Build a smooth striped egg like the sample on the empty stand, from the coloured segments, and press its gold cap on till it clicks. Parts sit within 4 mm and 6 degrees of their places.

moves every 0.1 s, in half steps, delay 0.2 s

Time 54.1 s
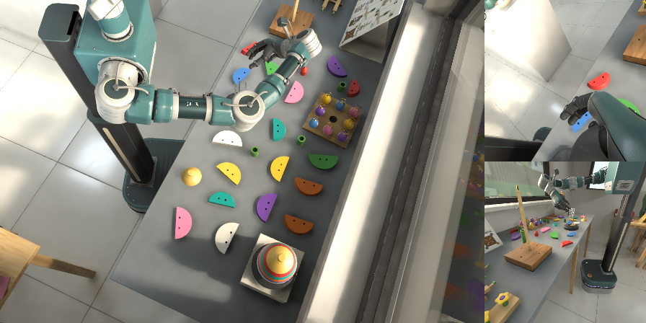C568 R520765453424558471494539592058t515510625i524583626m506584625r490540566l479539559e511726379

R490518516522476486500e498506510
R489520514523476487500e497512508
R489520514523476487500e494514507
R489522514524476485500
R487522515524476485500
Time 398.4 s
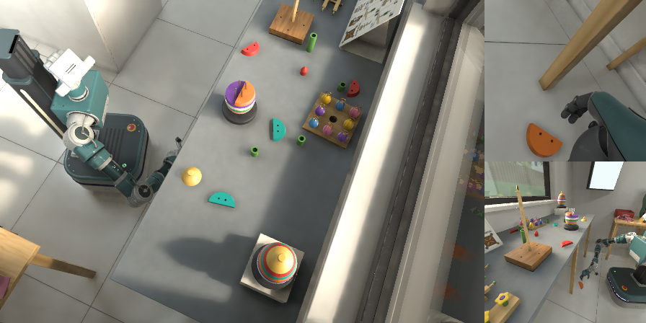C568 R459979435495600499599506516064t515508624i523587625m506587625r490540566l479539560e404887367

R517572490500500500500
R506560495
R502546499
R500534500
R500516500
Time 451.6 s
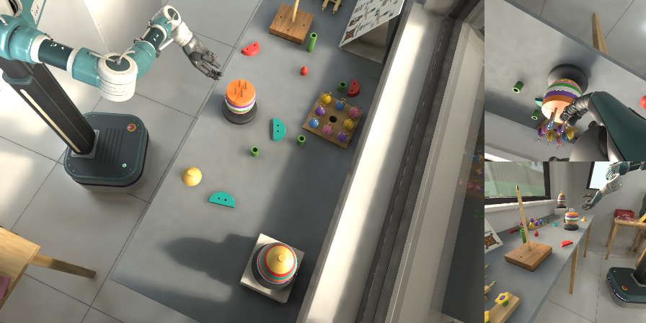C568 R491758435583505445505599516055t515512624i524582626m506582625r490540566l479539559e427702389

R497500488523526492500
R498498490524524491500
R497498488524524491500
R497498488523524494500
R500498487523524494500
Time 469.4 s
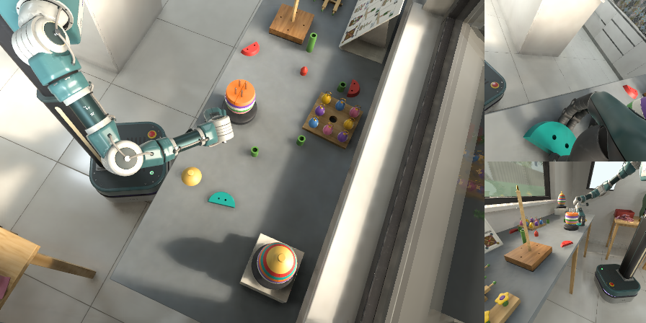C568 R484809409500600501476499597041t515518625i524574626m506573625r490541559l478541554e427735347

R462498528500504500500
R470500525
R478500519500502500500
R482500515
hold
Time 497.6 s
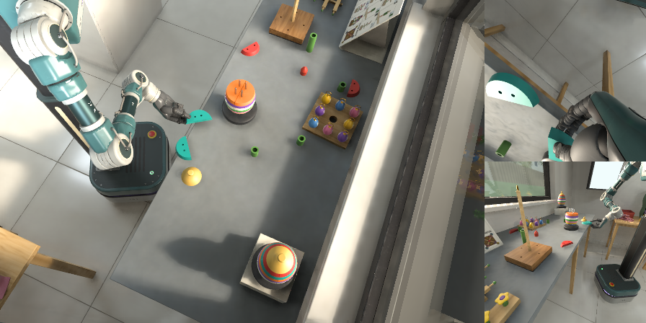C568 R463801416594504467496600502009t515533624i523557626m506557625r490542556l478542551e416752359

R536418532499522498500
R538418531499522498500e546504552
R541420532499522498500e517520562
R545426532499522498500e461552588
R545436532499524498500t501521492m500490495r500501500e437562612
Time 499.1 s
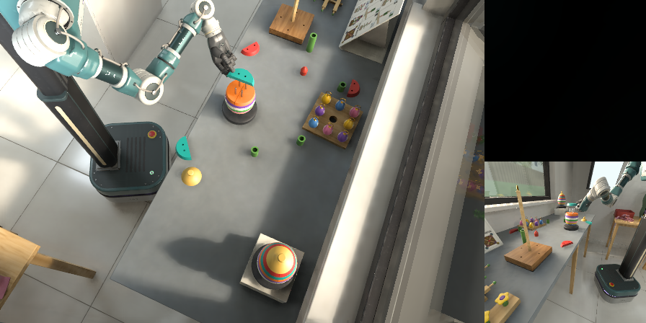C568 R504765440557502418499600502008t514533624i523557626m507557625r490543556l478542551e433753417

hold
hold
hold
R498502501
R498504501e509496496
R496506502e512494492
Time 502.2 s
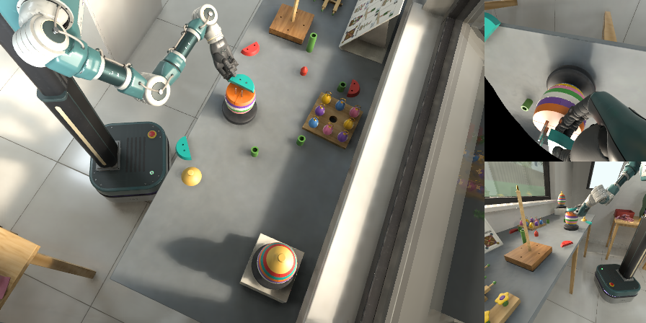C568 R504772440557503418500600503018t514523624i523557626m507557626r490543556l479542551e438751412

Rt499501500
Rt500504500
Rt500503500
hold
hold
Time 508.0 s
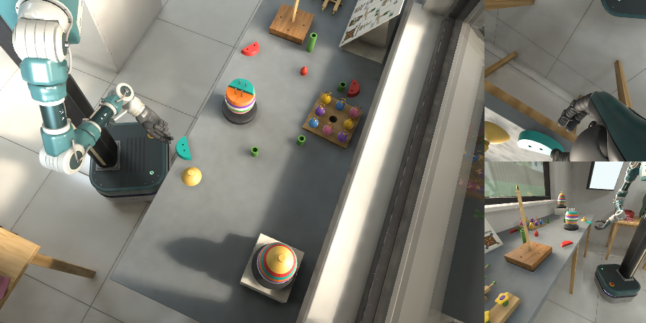C568 R444812400587504451496600502032t515523624i524570625m506571625r490540566l479539560e378756357

R506500499
R508500498
R508500498500498500500
R508500498
R510500498
R509500496
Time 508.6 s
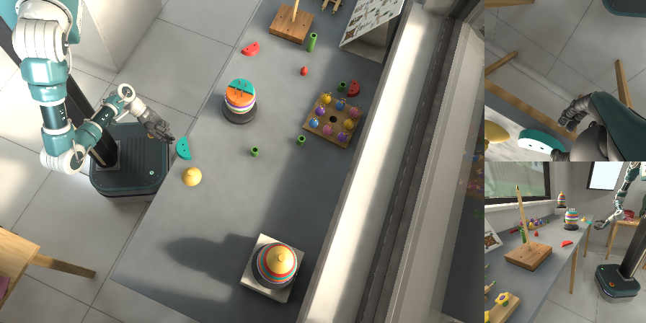C568 R446812399587504451496600502032t515523624i524570625m506571625r490540566l479539560e379756356

R509500496
R509500496
R509500496
R509500496
R510500498
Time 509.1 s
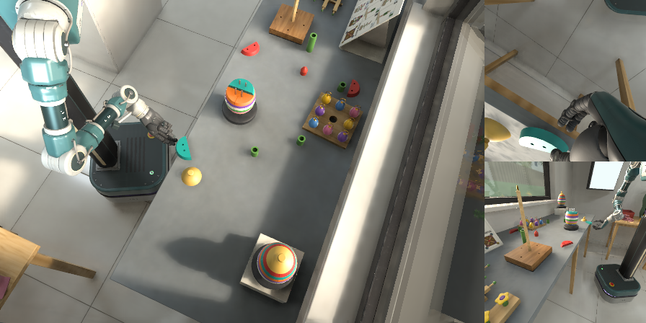C568 R449812398587504452496600502032t515523624i524570625m506571625r490540566l479539560e380756356

R510500498
R509500496
R509498496
R507498497
R507500497
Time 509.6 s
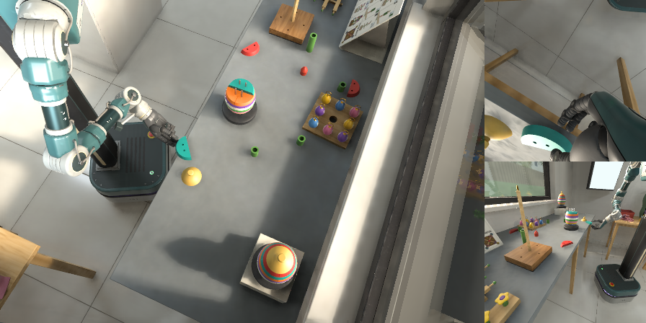C568 R452812396587504451496600502032t515523624i524570625m506571625r490540566l479539560e382755355

R505500498
R504500500
R504500500
hold
R502498499
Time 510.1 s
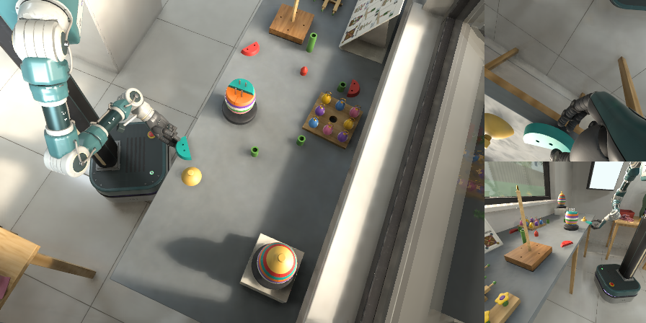C568 R453812395587504452496600502032t515523624i524570625m506571625r490540566l479539560e382755354

R502498499
hold
hold
hold
Rt500505500i500495500m500496500
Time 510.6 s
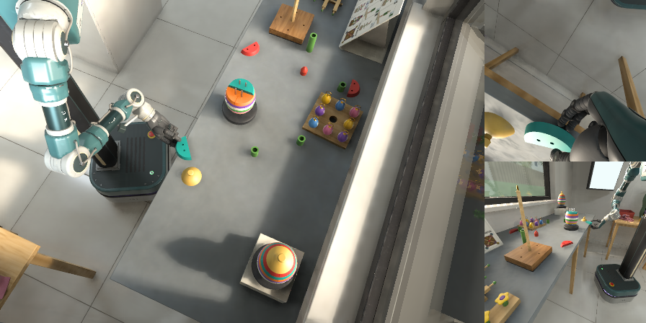C568 R454812395587504452496600502032t515523624i524570625m506571625r490540566l479539560e383755354

hold
Rt500505500i500495500m500496500
Rt500504500i500494500m500496500
Rt500504500i500495500m500496500
Rt500504500i500494500m500496500
Rt500504500i500494500m500496500
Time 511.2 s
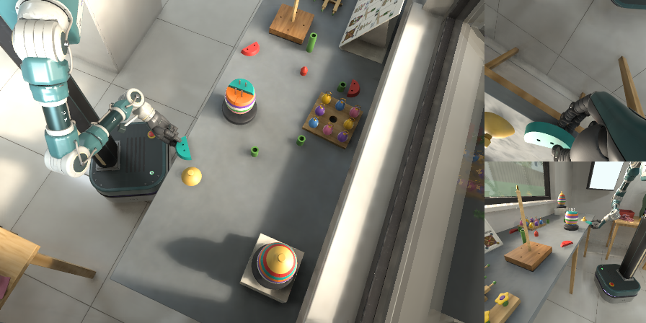C568 R454812395587504452496600502019t515530624i524563626m506565625r490540566l479539560e383755354

Rt499504500i500494500m500496500
Rt499500500i500499499m500496500
Rm500496500
Rm500495500
Rt501510497i499494499m500498499r500500499l500500499
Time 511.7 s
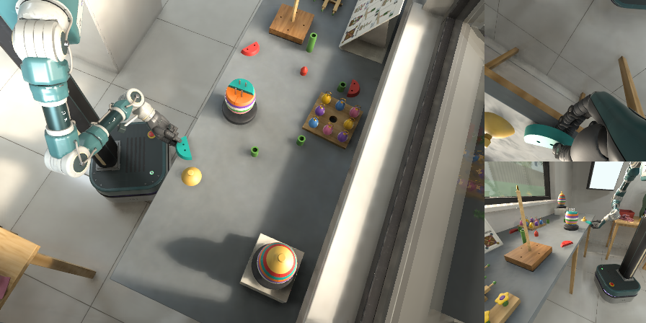C568 R454812395587504452496600502012t515532625i524558626m506559625r490540566l479539560e383755354

Rt502519494i498490498m500496497r500500497l500500497
Rt503525491i498487496m500493495
Rt503522492r500500497
Rm499491496r500500497l501500498
Rm499491496l501501498
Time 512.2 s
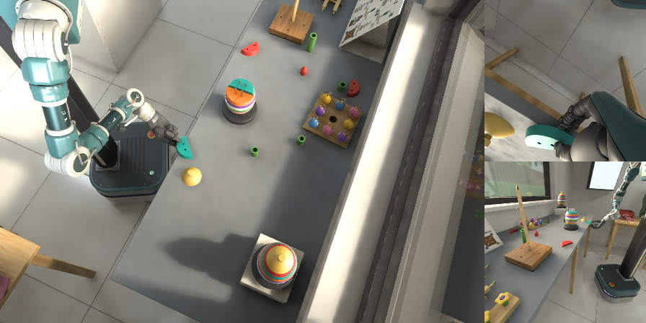C568 R454812395587504452496600502009t515534624i524558626m506559625r490540563l479539557e383755354

Rr500500497l501501498
Rr500500497l500500498
hold
Rr500501497l500500498
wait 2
R500488500r500501499l500501499
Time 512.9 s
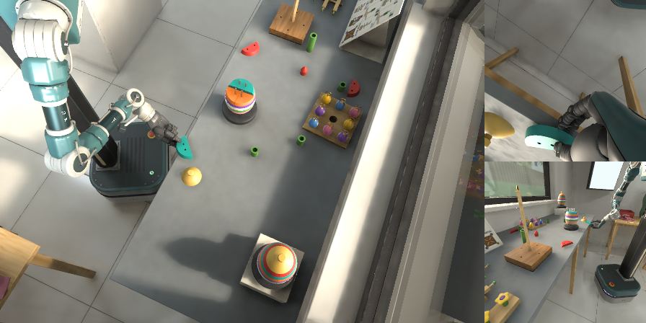C568 R454812395587504452496600502009t515534624i525557626m506559625r490541557l479540553e383755354

R500474500
R501458502
R505446506500496500500i497487495r499501499l500501499
R515434513500490500500
R526428519500484500500
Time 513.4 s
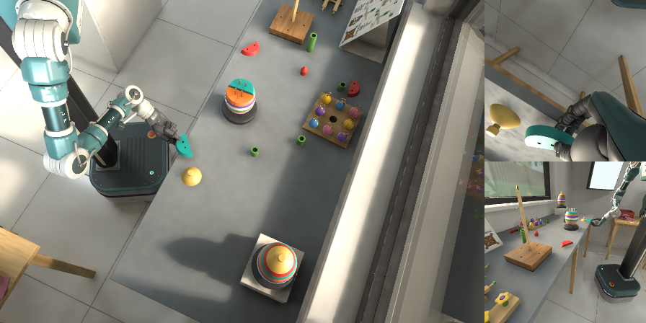C568 R455805395588505452496600502009t515534624i525557626m506559625r490542557l479541552e383754352

R536428525500480500500
R538430526502478499500
R541430527501476497500
R543432527501474497500
R544432528502476499500
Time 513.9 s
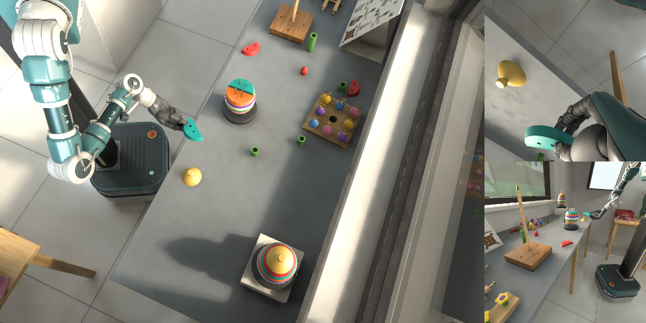C568 R463786401595506468495600503009t515534624i525557626m506559625r490542556l478542551e388750347

R545432530502474499500
R551438534502472499500
R556448536502470499500
R561460538502470499500t505521493i496487495r500501500
R565472541502468499500
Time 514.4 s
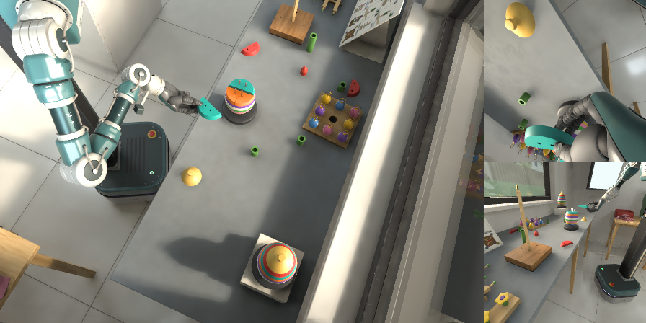C568 R479767411600505496495600503009t515534624i525557626m506559625r490542556l478542551e402743342

R568484544503466501500
R568492544503466501500
R559498539502472499500
R545502532502478499500
R525512521500484500500
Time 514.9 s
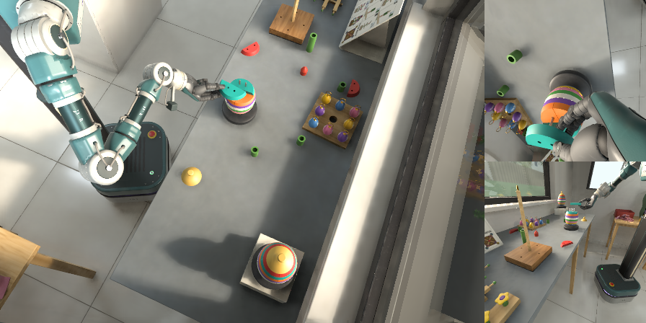C568 R496763422597505522494600504009t516534625i524557626m506558624r490543556l478542551e413739342

R508520512500492500500
R498516505
hold
R498500501
hold
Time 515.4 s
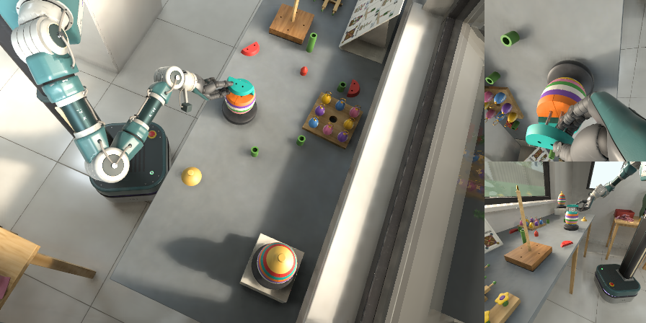C568 R501767426595505531494600504009t516534625i524557626m506558624r490543556l478542551e417738344

Rt503521492
R498502501497502497500
R496504502496504495500
R495506504495504494500
R495506504497504493500
R497506503
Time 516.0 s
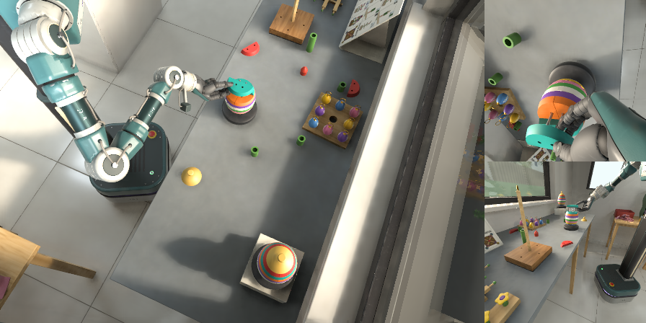C568 R501767426595503530496600502009t515534624i524557626m506558624r490543556l478542551e416739344

R498504501499500498500
R498502501
R498502501
R499502503
R499502503
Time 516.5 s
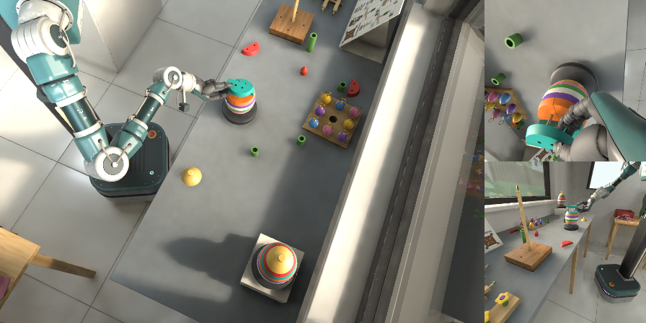C568 R501769426596501529499600501009t515534624i524557626m506558624r490543556l478542551e415741345

R499502503
R496502502
R496502502
R496502502
R498504501
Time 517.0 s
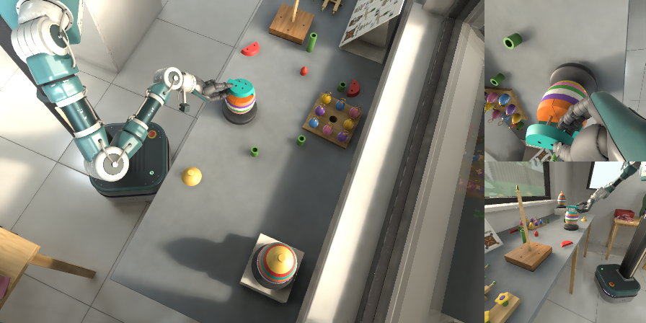C568 R501770426596501529499600501009t515534624i524557626m506558624r490543556l478542551e415741346

R499504503
R499504503
R498506501
R498506501
R498506501
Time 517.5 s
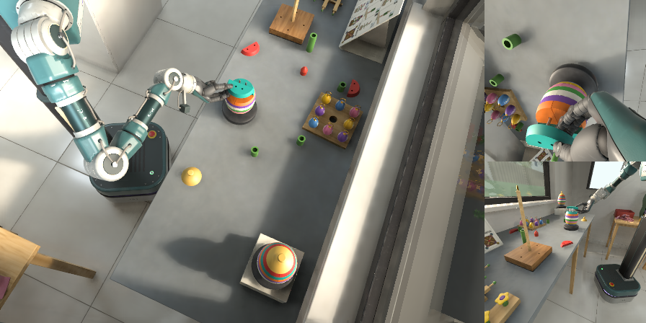C568 R501771426596501529499600501009t515534624i524557626m506558624r490543556l478542551e415742346

hold
hold
Rt500500499i500499500m500499500l501500500
Rt499490500i500500501m500501500
Rt500490500i500499500
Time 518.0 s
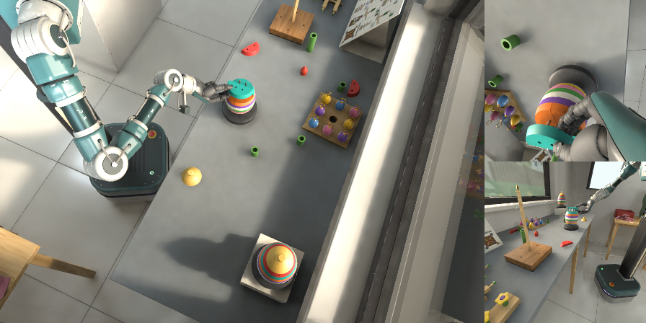C568 R501772426596501529499600501009t515533625i524557626m506557624r490543556l479542551e415742346

Rt500488500i500500499m500501500
Rt499491499i500500499
Rt499497500
hold
R497500503t500502500
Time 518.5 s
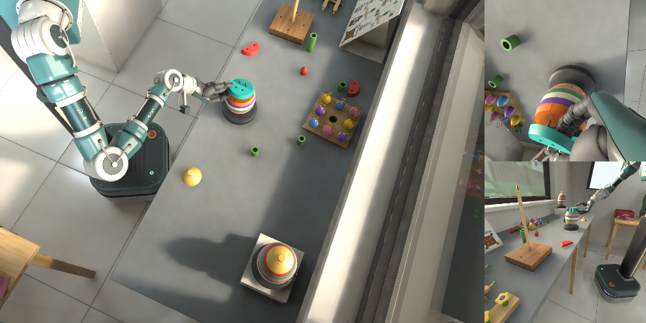C568 R501772426596501529499600501023t514519624i524557626m506557624r490543556l479542551e415742346

hold
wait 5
R496500502
R496502500
R494502501
R494504501
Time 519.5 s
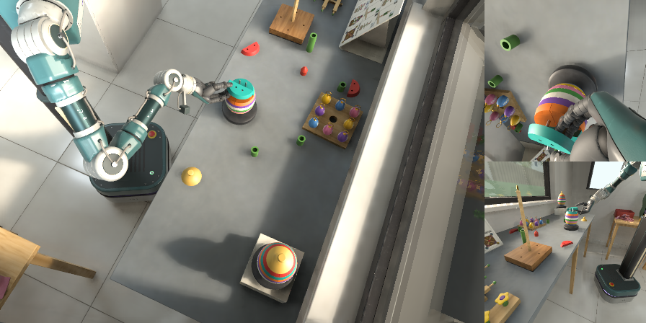C568 R500772426596501529499600501021t514521624i524557626m506557624r490543556l479542551e415742346

R491504500
R491504500
R491504500
R491504500
R491506500
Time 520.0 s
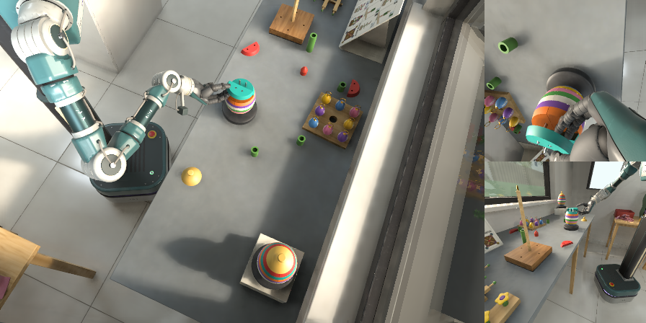C568 R499773426596501529499600501021t514521624i524557626m506557624r490543556l479542551e413742345

R491506500
R490504498
R491504500
R489504501
R490504502
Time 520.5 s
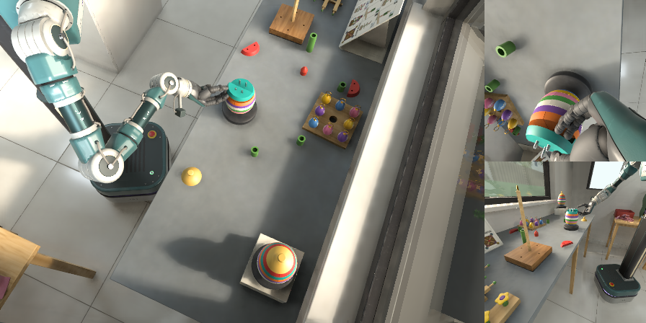C568 R497775425596501529499600501022t514521624i524557626m506558624r490543556l479542551e411742345

R489504501
R491504500
R491504500
R491504500
R491502500
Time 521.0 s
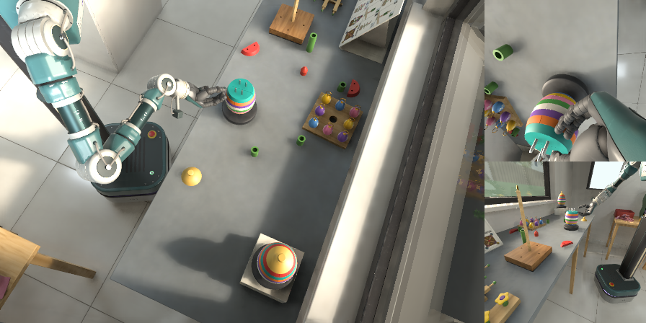C568 R495776425596501529499600501022t514521624i524557626m506558624r490543556l479542551e410742344

R491500500
R491498500
hold
R496500500
hold
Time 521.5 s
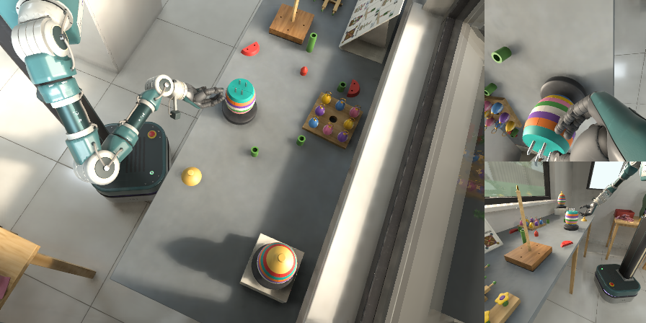C568 R493777424596501529499600501022t514521624i524557626m506558624r490543556l479542551e408742343

hold
R494498501500504504500t501505500i500510500m500509501r500498507l500498505
R487498500502506510500t501500500i500514500m500515501
R482496499504508514500t501493501i500516500m500519501
R479494497506512517500t500490500i500515500m500514500r500499505l500499505
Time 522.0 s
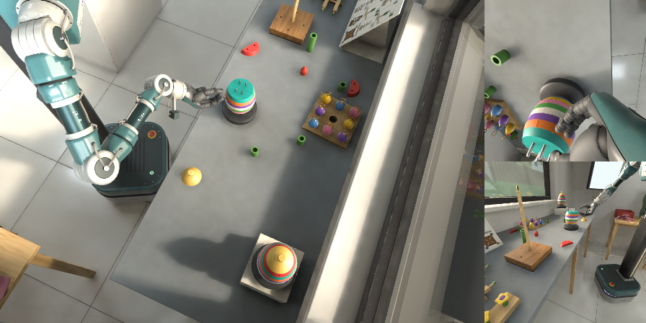C568 R492777424596503527496600501024t515523624i524562626m506563625r490542559l479541554e408742343

R473494495508516523500
R469492494510518526500
R468492493511518528500
R468492493511518530500
R470494492511518530500
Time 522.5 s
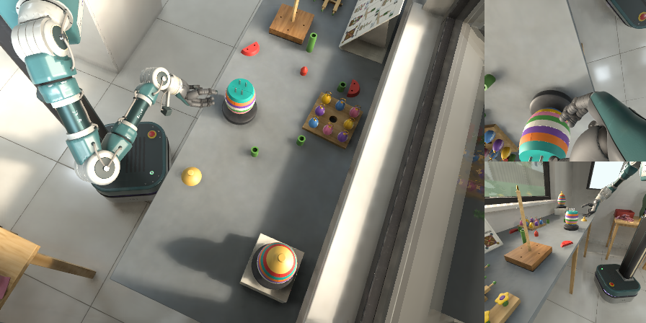C568 R485776421596522515477597510051t515514624i524580626m506580625r490540566l479539560e409742343

R471494494509518529500
R473494493509520529500
R473494493511520528500e502502504
R473494493511518528500e500502500
R473494493510518531500e502498499
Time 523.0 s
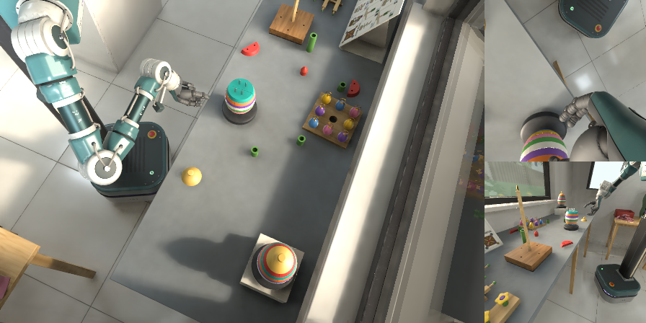C568 R477776418588547502454585526051t515514624i524580626m506580625r490540566l479539560e411741343

R474494492510518531500e504496498
R476496491511518528500
R476498491511520528500
R476496491509520529500
R476496491509518529500
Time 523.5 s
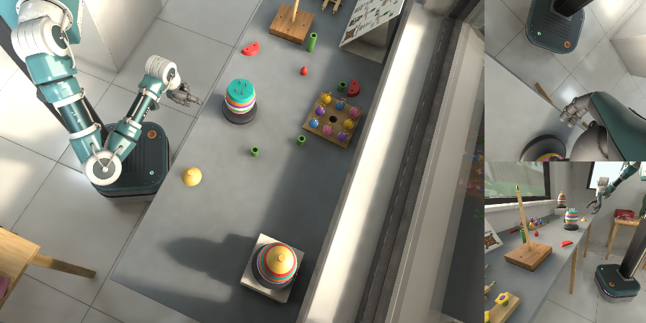C568 R469775415572570494439566543051t515514624i524580626m506580625r490540566l479539560e412741343

R478496490511518528500
R478496490511518530500
R478496490510518531500
R478498490509518529500
R478498490509520529500
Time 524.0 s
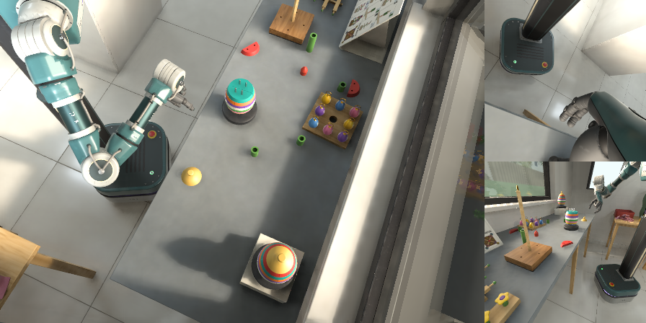C568 R462775412545589492432540561051t515514624i524580626m506580625r490540566l479539560e411740342

R480498489511520528500
R482500489511518528500
R482500489511518530500e486502498
R482500490509518529500
R483502492507516525500
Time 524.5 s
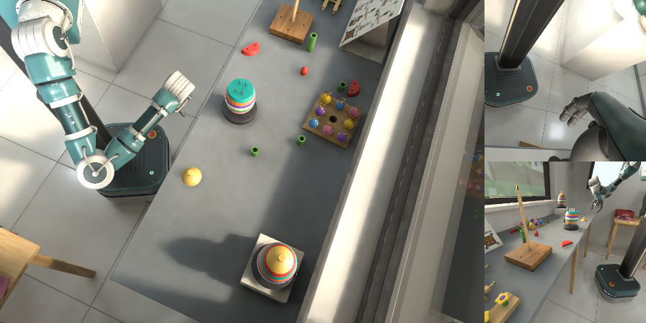C568 R456775408518598496437515576051t515514624i524580626m506580625r490540566l479539560e408739341

R486502493507512521500
R490500493505510515500
R494500496502508510500
R496500500502504505500
R496500502
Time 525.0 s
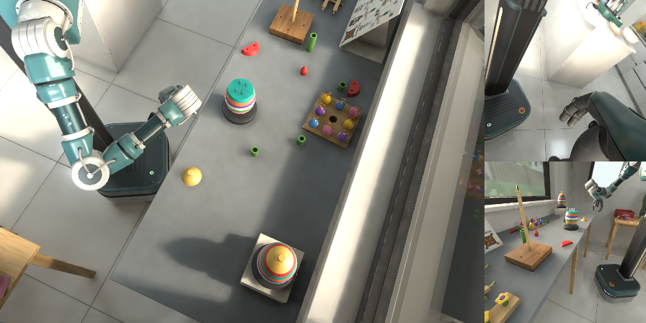C568 R452776406500600500445499583051t515514624i524580626m506580625r490540566l479539560e406739340

hold
hold
B501502500
B505506500
B511512501
B518519501
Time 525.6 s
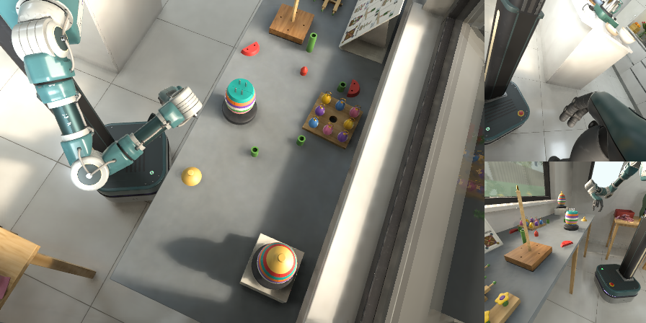C568 R453776407499600501445498584051t515514624i524580626m506580625r490540566l479539560e407739341

B524526501
B529531501
B533536502
B537541502
B541544502
